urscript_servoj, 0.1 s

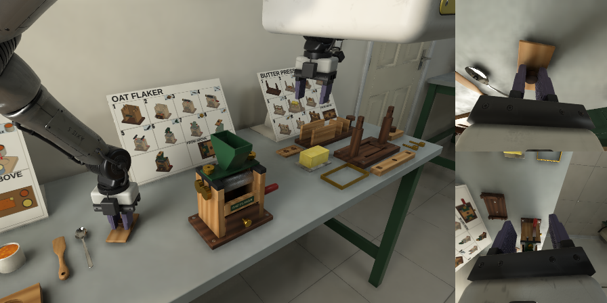R joints 55 60 -88 139 -123 84 -25, 299 -227 1139, 0 0 -100, -97 -26 0, 60. L joints 63 38 -128 81 -114 36 -153, 413 298 877, 0 0 -100, -59 -81 0, 21. Torso joints 703. Base. Camera -189 381 1349, 74 -50 -45, -56 -83 -1
servoj([0.9669, 1.0389, -1.5432, 2.4189, -2.1464, 1.4745, -0.4313]) # right
rq_move(93) # right
servoj([1.0945, 0.6643, -2.2264, 1.4156, -1.9915, 0.6245, -2.6639]) # left
rq_move(199) # left
set_torso([0.703])
set_base([0.000, 0.000, 0.0000])

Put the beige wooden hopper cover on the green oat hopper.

servoj([1.0965, 0.6660, -2.2265, 1.4192, -1.9925, 0.6262, -2.6627]) # left
rq_move(216) # left
set_base([0.000, 0.000, -0.0001])
